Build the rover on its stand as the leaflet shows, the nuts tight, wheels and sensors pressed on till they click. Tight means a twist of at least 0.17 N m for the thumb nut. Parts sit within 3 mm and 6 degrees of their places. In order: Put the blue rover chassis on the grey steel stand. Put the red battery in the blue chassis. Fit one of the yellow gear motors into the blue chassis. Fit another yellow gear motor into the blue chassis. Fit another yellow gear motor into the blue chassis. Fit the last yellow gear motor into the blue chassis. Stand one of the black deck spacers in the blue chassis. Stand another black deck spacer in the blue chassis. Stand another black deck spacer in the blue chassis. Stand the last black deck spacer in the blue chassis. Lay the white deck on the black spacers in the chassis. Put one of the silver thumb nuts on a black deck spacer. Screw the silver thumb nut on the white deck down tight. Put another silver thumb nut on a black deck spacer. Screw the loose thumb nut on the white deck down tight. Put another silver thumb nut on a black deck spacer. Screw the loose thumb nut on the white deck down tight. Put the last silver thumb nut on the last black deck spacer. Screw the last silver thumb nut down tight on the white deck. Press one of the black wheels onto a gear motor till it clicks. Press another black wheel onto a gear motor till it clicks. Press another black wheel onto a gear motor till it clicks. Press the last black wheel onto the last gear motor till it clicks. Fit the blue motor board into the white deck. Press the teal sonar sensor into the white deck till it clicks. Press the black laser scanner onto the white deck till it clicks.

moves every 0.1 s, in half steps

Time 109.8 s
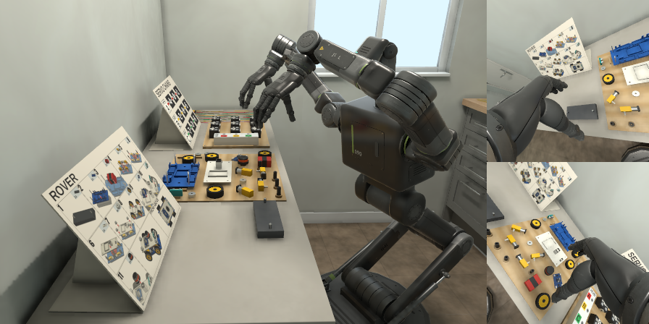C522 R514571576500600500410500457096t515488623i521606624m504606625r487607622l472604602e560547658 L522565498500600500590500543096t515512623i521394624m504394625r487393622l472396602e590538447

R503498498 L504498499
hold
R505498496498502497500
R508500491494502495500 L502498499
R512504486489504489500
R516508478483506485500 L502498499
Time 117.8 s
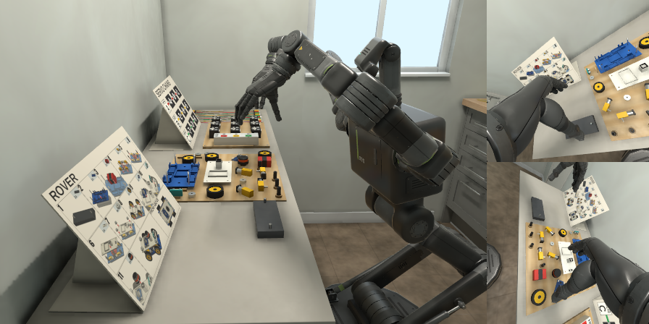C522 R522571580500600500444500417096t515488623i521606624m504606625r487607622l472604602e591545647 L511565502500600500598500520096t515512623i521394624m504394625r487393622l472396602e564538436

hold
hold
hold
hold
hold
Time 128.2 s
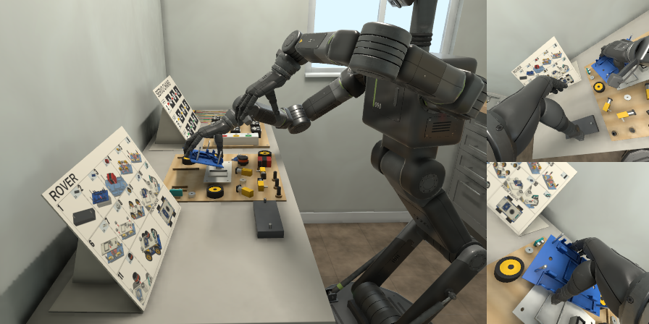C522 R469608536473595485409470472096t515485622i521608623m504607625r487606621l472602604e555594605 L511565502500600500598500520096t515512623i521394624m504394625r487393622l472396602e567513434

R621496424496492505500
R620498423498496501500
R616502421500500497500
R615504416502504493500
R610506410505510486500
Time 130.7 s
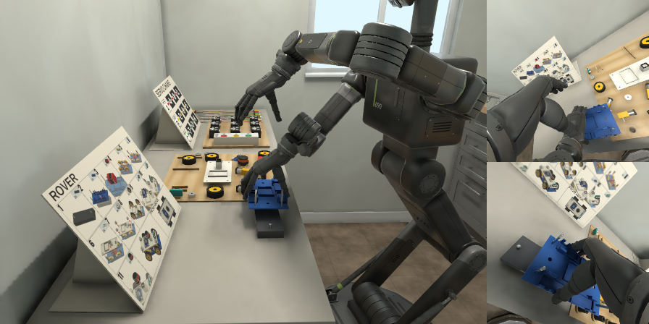C522 R516617482501600500400501495096t514486622i521608623m504606625r488605621l472602604e558599556 L511565502500600500598500520096t515512623i521394624m504394625r487393622l472396602e567513434

R504502436503500498500e469446456
R505502438505500496500e473444455
R505504441r501496501e482448453
R504506449503500498500e490456457
R501512469e495472474
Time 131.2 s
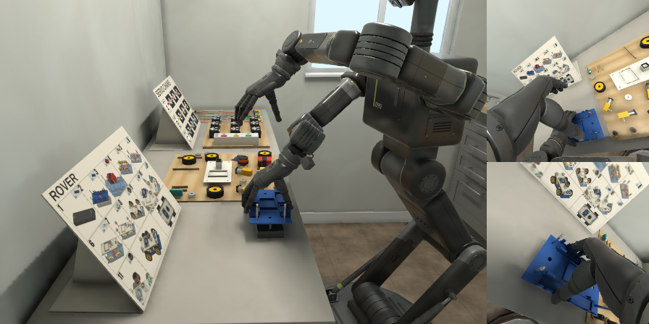C522 R516619468503600504400503496096t515486622i521607624m504606625r488605622l472602604e552586545 L511565501500600500598500520096t515512623i521394624m504394625r487393622l472396602e567512434

R502514486e494484489
R502512499e494492502
R501506502e492492503
R501506502e492492503
R501514502e495496504
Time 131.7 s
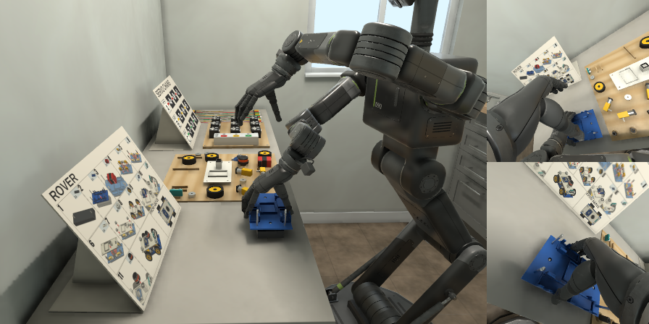C522 R516622466503600504400503495096t514488623i521606624m503605625r488605622l472602604e551583544 L511565502500600500598500520096t515512623i521394624m504394625r487393622l472396602e567513434

R501522502e496498505
R504522502t501519502i500486503m501491500r499498500l501497502e498498504
R507514502t501515501i500486503l501496502e498500504
Rt502516501l500496502
Rm500493500r500498500
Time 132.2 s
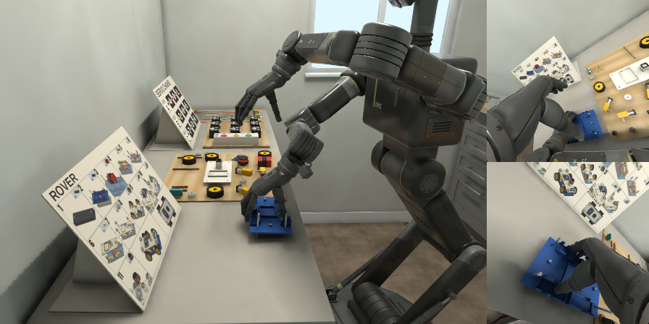C522 R516624466504600503400504496083t514503626i520602625m504601625r487602622l473597606e549582544 L511565502500600500598500520096t515512623i521394624m504394625r487393622l472396602e567513434

hold
hold
R506506501t501508501i500494502m500497501r500499500
R503498500t500501500i500499500m501500500r500501500e494490499
R503494500t500499500i500501500m500501500e490484500
R501492502r500501500e490482503
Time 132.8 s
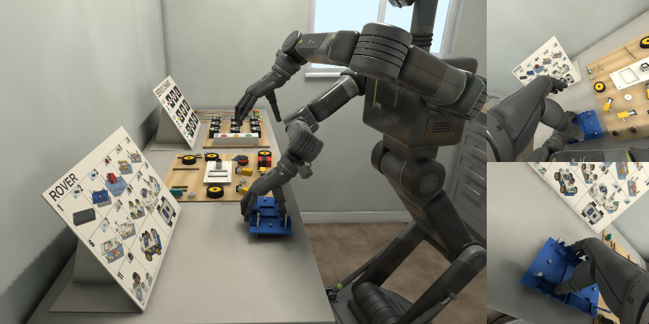C522 R516623466504600504400504496086t514502626i520604625m504603625r487602622l472596607e548580544 L511565501500600500598500520096t515512623i521394624m504394625r487393622l472396602e567513434

R501488502t500499500i500501500m500501500r500502500l500502499e490484503
R502482503t500501500i500499500m500499500r500501500l500501499e488482501
R502480503t500494499i500504498m500505499r500506499l500506497e488480501
R501480502t501488496i500506497m500506498r500506498l500511494e490478500
R501486502t501487496l499512493
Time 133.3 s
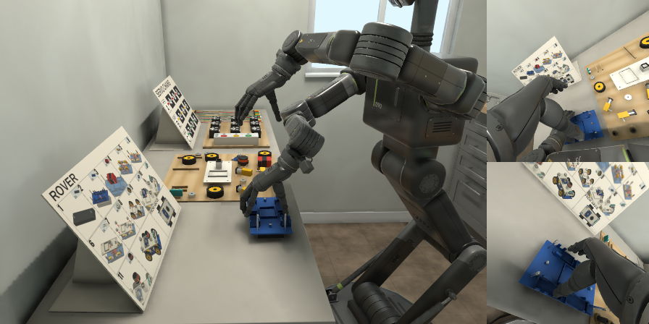C522 R516620466503600504400503496096t514494624i520604625m504608624r487609620l472604603e546575545 L511565501500600500598500520096t515512623i521394624m504394625r487393622l472396602e567512434

Rt501490496i501506497l499506496
Rt500494498m500501500l499503498
Rt500496499l499504498
hold
Rl500501499
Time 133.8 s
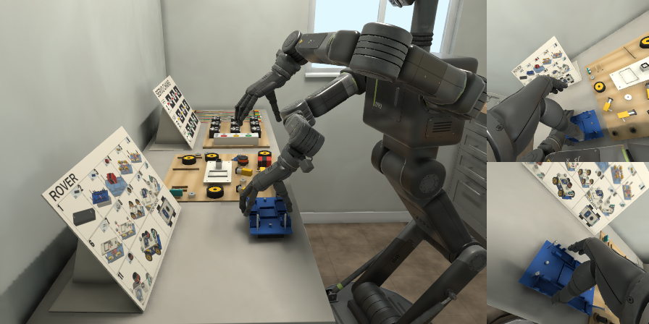C522 R516620466503600504400504496096t515485622i521605625m504609624r487610620l471609599e545575545 L511565501500600500598500520096t515512623i521394624m504394625r487393622l472396602e567512434

R501492502t500502502i500498501m500497502r500498501l501495503 L499494498
R501472502t500505502m500495502r500496502l501496503e486472501 L485472474500506500500
R502448509m500495501l500496503e472446509 L470452442500512500500
R501440544t500505502i500501500m500499500r500495501l500497502e455434543 L471454404500520500500
R505448582498502501500t500502501i500499500m500497500e445432580 L484474378500524500500
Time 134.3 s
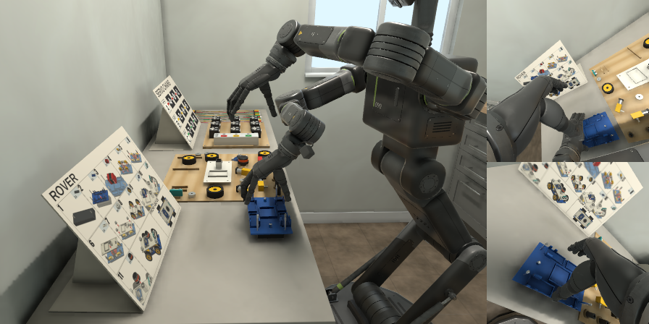C522 R516611471503600504400503496096t515491624i521603625m504605625r487604622l472603603e540567548 L505558488500600500599500511096t515512623i521394624m504394625r487393622l472396602e572512426

R504466616i500499500m500498500e447446612 L501500363500528500500
R506480632e461470623 L513516363500528500500
R506490639499502498500e478494628 L524530368500528500500
R507496636499504498500e490502629 L531538373500528500500
R505502638500504500500e500504631 L538546372500526500500
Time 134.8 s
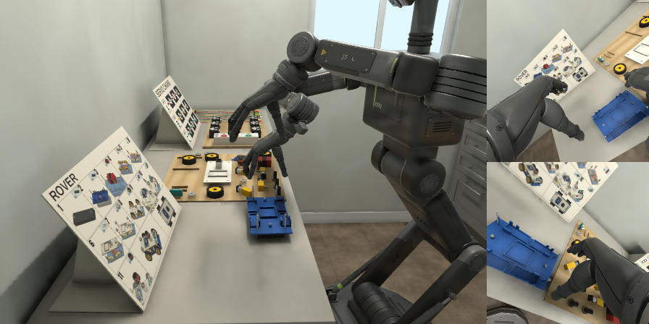C522 R517607502502600502400502498094t515491624i521598627m504603625r487603622l472602604e532560578 L510564454500600500599500486096t515512623i521394624m504394625r487393622l472396602e592523402

R507506636e511504633 L542550377500522500500
R507508636500502500500e523502634 L547554381498516501500
R507508636e534496636 L549558384498510501500
R507512636500504500500e545494634 L556564389
R505512635498504501500e561494632 L562566394
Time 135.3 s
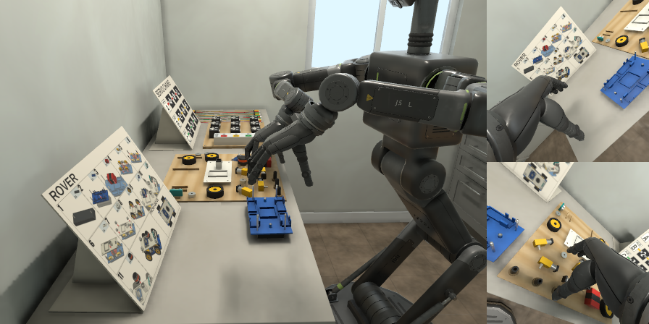C522 R518609536501600501400501500094t515491624i521598627m504603625r487603622l472602604e539559611 L521579424500600500597500477096t515512623i521394624m504394625r487393622l472396602e616535390

R505514635e577496633 L571570402
R506516632498502501500 L578572417
R507520634 L582566449
R506520629500502500500 L578552483
R505522612500502500500 L550530499
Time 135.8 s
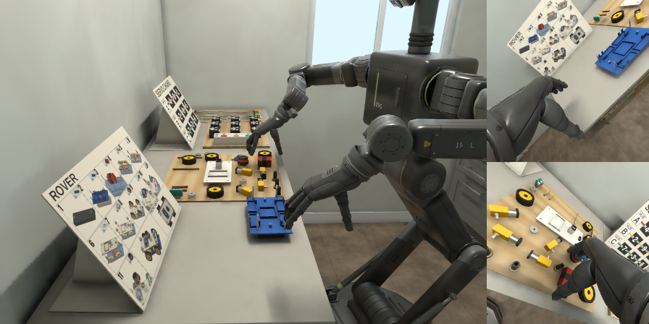C522 R520614568500600500400500502094t515491624i521598627m504603625r487603622l472602604e561556642 L540595409500600500597500477096t515512623i521394624m504394625r487393622l472396602e638541388

R503524586 L520510503
R501518550500502500500
R497508520
R497500502
hold
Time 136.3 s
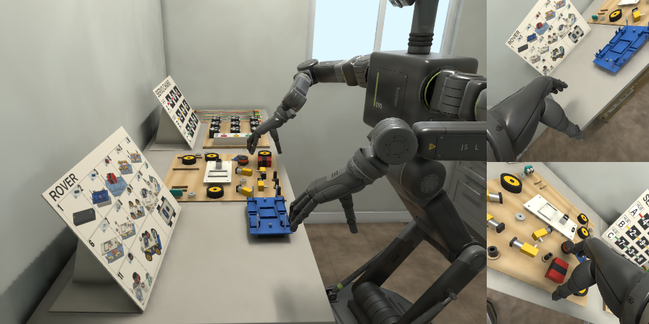C522 R520617577500600500400500503094t515491624i521598627m504603625r487603622l472602604e572553650 L541596409500600500597500477096t515512623i521394624m504394625r487393622l472396602e640542388

hold
hold
hold
R497500500 L500498503
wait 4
Ri501505499r500499500
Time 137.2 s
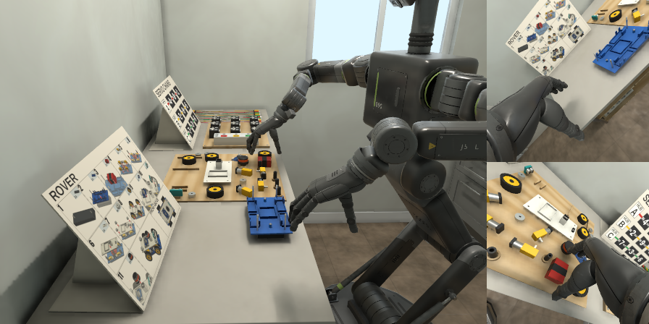C522 R520617576500600500400500503094t515491624i521598627m504603625r487603622l472602604e571553649 L541595410500600500597500477096t515512623i521394624m504394625r487393622l472396602e640542388

Rt500499500i502506498m501501500r500481499l501492504
Rt500498499i502507498m502502500r501450484l503465504
Rt500497499i502506498m502503500r502443459l507441484
Rm501503500r502462448l506449457
Rl503477454
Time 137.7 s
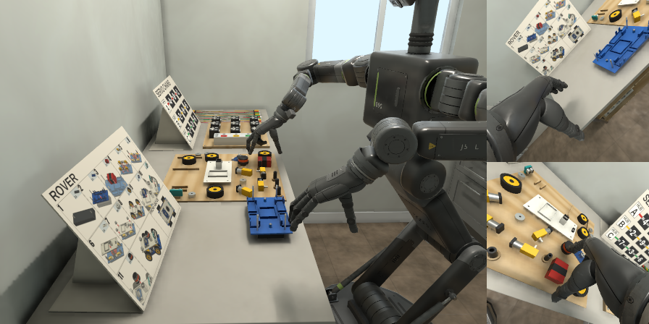C522 R520617576500600500400500503096t515488623i523603625m506605625r489541582l479541588e571553649 L541595410500600500597500477096t515512623i521394624m504394625r487393622l472396602e640542388

Rl501497475
Rr500501496l500501491
Rt500507501i501499500m500497500
R500500500t500513501i501493500m500492500r500500499
R500504500t500515501i500490500m500488500
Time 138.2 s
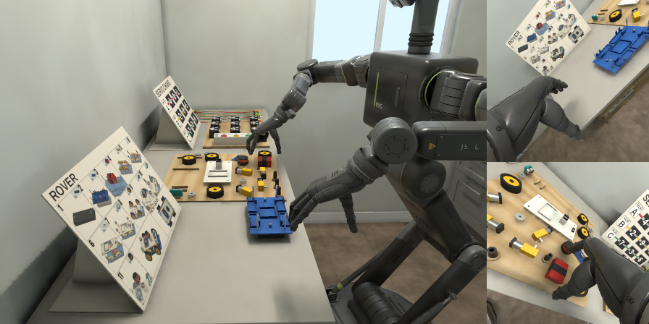C522 R520617576500600500400500503091t515495624i524599626m506603625r490540566l478539560e571553649 L541595410500600500597500477096t515512623i521394624m504394625r487393622l472396602e640542388

R500506500t500511500m500488500
R498506501i500493499m500489500
R498504501t500505500i500499500m500498500l500500499
R498504501t500511500i500496500m500496500r500501498l501501498
R500506500t500501500i500499500m501499500r501500500l501500500
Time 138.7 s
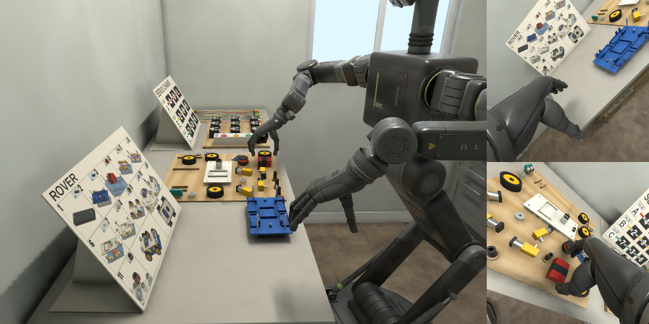C522 R520619576500600500400500503066t515509624i524590626m506590625r490540566l478539559e571554649 L541595410500600500597500477096t515512623i521394624m504394625r487393622l472396602e640542388

R500506500t500497500i500498500m501497500r500500501
R500506500m500499500r500500501l500500501
R498506501
R498516501498498501500
R498526501t500503500i500498500m500497500
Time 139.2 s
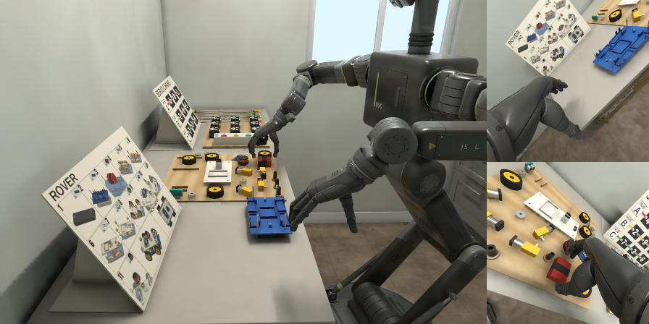C522 R520621576500600500400500502066t515506624i523588626m506588625r490540566l479539560e571555649 L541595410500600500597500477096t515512623i521394624m504394625r487393622l472396602e640542388

R501528502500498500500t500505500i500496500m500495500
R501524502t500505500i500496500m500495500
Rt500505500i500496500m500495500
R500504500t500504500i500496500m500495500
Rt500504500i500495500m500495500
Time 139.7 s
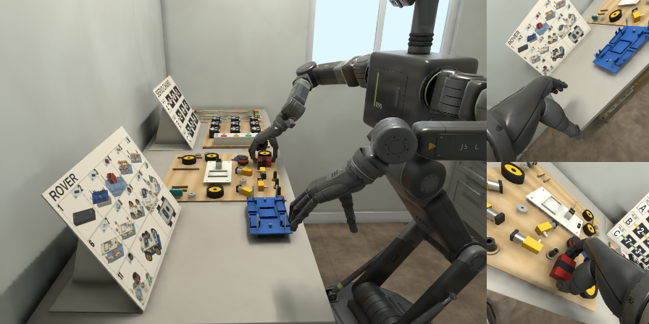C522 R520626577500600500400500501053t515513624i523582626m506580625r490540566l479539560e571556649 L541595410500600500597500477096t515512623i521394624m504394625r487393622l472396602e640542388

Rt500504500i500495500m500495500
Rt500499500i500495500m500499500
Rt500499500i500499500
Rt500507499i500498499m500497499r500500499l500500499
R498498501t501515498i500495499m500493498r500500497l501500497
R498484501t501519497i499493499m500491498
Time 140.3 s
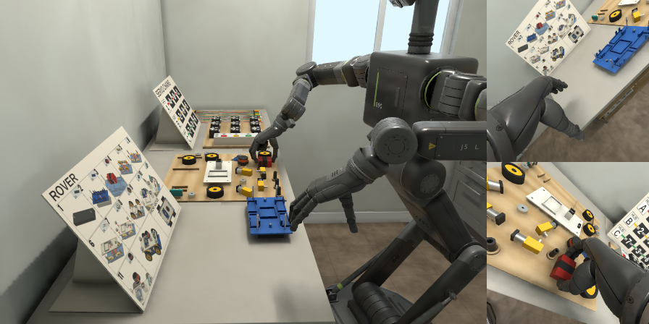C522 R520626576500600500400500501048t515515624i524578625m506578625r490540565l479539559e571556648 L541595410500600500597500477096t515512623i521394624m504394625r487393622l472396602e640542388

R498472501i499492499r500500497l501501497e500484503
R500476500t501518498i499491499m500490498r500500497l501500497
R500488500l500500498
Rr500500497l500500498
hold
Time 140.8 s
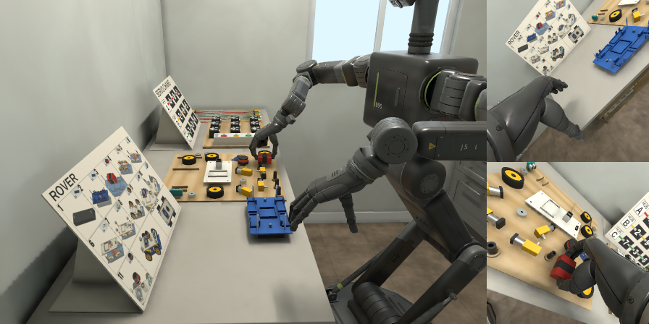C522 R520622576500600500400500501047t515515625i523577625m506577625r490540560l479539555e571554649 L541595410500600500597500477096t515512623i521394624m504394625r487393622l472396602e640542388

Rt501518497r500501497l500501498
R500476497 L500498500
R500438490
R498406471r500501498l500501498
R498394448 L500498500
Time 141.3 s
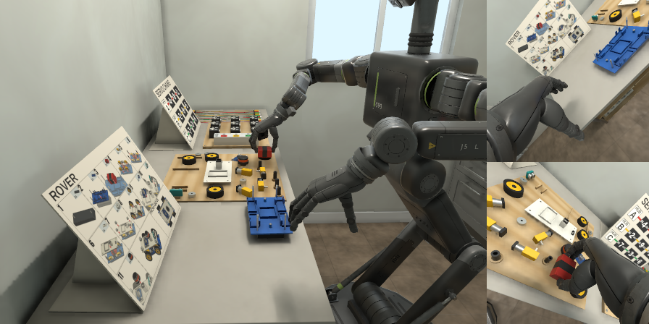C522 R519612574500600500400500502047t515515625i523577625m506577625r490541557l478541552e570552649 L541595410500600500597500477096t515512623i521394624m504394625r487393622l472396602e640542388

R499398423
R498408406r499501499e406484424
R497424391
R496438384
R497452378500492500500
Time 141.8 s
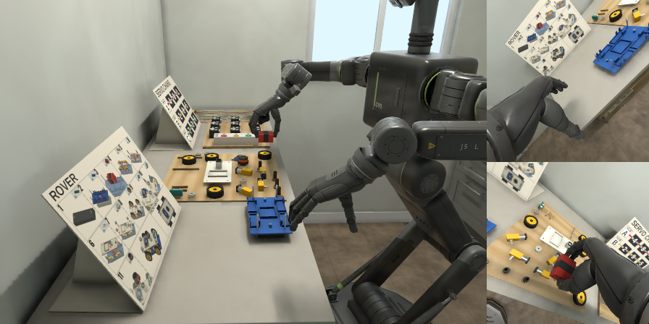C522 R519591550500600500400500501047t515515625i523577625m506577625r490542556l478541551e548549629 L541595410500600500597500477096t515512623i521394624m504394625r487393622l472396602e640542388

R496464374500478500500e430488393
R497474371500458500500e447486402
R498482370500442500500e461490417
R499492374498430501500e473500432
R499500377497422500500e480506442
